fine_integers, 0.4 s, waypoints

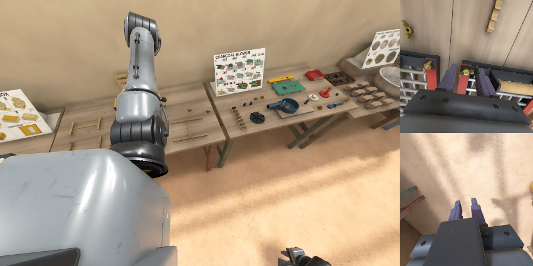R 554 -130 771, 0 0 -100, 0 -100 0, 24. L -82 678 878, 0 0 -100, 16 -99 0, 44. Base. Head 85 58. Camera 166 69 1607, 5 53 -85, 100 -9 0
55435,-12975,77075,31370,17,38,2385,-8248,67772,87751,-31298,-2528,-64,4408,0,0,0,14821,10113

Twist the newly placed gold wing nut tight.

55427,-12993,77079,31366,13,39,2385,-8218,67774,87712,-27256,-15581,-65,4408,5,-3,-3,14811,10115
